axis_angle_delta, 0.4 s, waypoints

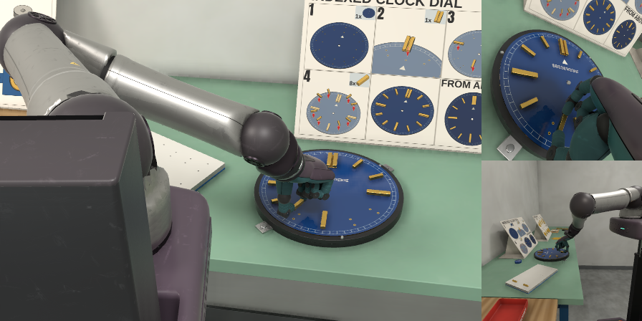R 413 -230 37, 0 0 -100, 78 -63 0, 13, tips 17 27 107, 17 66 107, 7 45 63, -10 43 56, -22 42 50. Base. Camera -539 -171 812, 82 3 -58, 2 -100 -2

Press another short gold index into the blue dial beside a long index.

position: -0.1 0.0 -1.4; rotation: -0.50 0.37 -0.78 0.1; gripper: 0.0; thumb: 0.1 1.5 -0.7; index: 0.3 -1.5 -0.7; middle: 0.0 0.0 0.0; ring: 0.0 -0.1 0.1; little: 0.1 -0.1 0.1
base: 0.0 0.0 0.0
